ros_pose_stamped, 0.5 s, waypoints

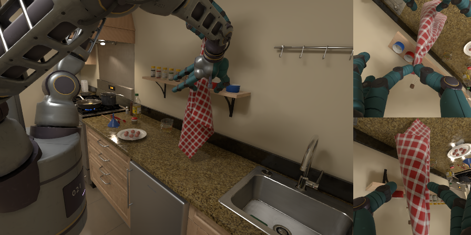R 700 347 530, 5 73 -68, -100 8 1, 84, tips 0 -58 232, 37 161 210, 0 55 235, -37 164 207. L 678 453 807, 35 36 -87, -94 11 -33, 0, tips 0 18 231, 37 -125 232, 0 -8 234, -37 -124 232. Camera 541 -620 669, 2 95 -31, 100 0 7
right_pose: {position: {x: 0.6995, y: 0.3467, z: 0.5298}, orientation: {x: -0.621, y: 0.675, z: 0.272, w: 0.290}}
right_gripper: {position: 0.0844}
right_thumb: {thumb_x: 0.0000, thumb_y: -0.0577, thumb_z: 0.2319}
right_index: {index_x: 0.0368, index_y: 0.1609, index_z: 0.2097}
right_middle: {middle_x: 0.0000, middle_y: 0.0549, middle_z: 0.2347}
right_ring: {ring_x: -0.0368, ring_y: 0.1644, ring_z: 0.2065}
left_pose: {position: {x: 0.6777, y: 0.4527, z: 0.8070}, orientation: {x: -0.666, y: 0.699, z: 0.009, w: 0.259}}
left_gripper: {position: 0.0000}
left_thumb: {thumb_x: 0.0000, thumb_y: 0.0183, thumb_z: 0.2310}
left_index: {index_x: 0.0368, index_y: -0.1245, index_z: 0.2321}
left_middle: {middle_x: 0.0000, middle_y: -0.0077, middle_z: 0.2336}
left_ring: {ring_x: -0.0368, ring_y: -0.1244, ring_z: 0.2322}

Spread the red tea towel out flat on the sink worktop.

right_pose: {position: {x: 0.6993, y: 0.4117, z: 0.5164}, orientation: {x: -0.620, y: 0.676, z: 0.269, w: 0.292}}
right_gripper: {position: 0.0877}
right_thumb: {thumb_x: 0.0000, thumb_y: -0.0596, thumb_z: 0.2319}
right_index: {index_x: 0.0369, index_y: 0.1648, index_z: 0.2060}
right_middle: {middle_x: 0.0000, middle_y: 0.0566, middle_z: 0.2347}
right_ring: {ring_x: -0.0369, ring_y: 0.1637, ring_z: 0.2069}
left_pose: {position: {x: 0.6784, y: 0.4536, z: 0.8067}, orientation: {x: -0.666, y: 0.700, z: 0.007, w: 0.258}}
left_thumb: {thumb_x: 0.0000, thumb_y: 0.0097, thumb_z: 0.2274}
left_index: {index_x: 0.0369, index_y: -0.1252, index_z: 0.2313}
left_middle: {middle_x: 0.0000, middle_y: 0.0069, middle_z: 0.2268}
left_ring: {ring_x: -0.0369, ring_y: -0.1250, ring_z: 0.2314}
